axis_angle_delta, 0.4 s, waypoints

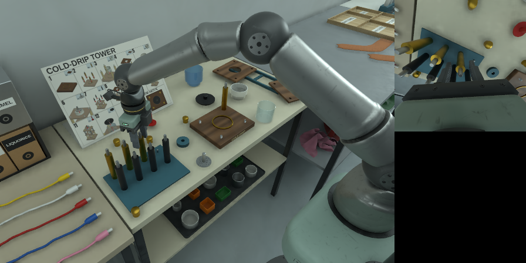R 619 292 105, 0 1 -100, 51 -86 -1, 42. Base. Camera 30 561 690, 57 -49 -66, -65 -76 1

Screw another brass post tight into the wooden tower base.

position: 0.0 0.0 -0.8; rotation: 0.32 -0.95 -0.06 0.1
